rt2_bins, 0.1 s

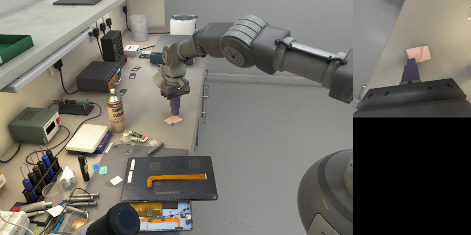R 83 -667 777, 1 1 -100, 100 -3 1, 0. Camera 610 59 1348, -49 -67 -56, -80 60 -1

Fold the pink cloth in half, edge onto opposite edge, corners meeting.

0 130 130 126 127 128 128 254
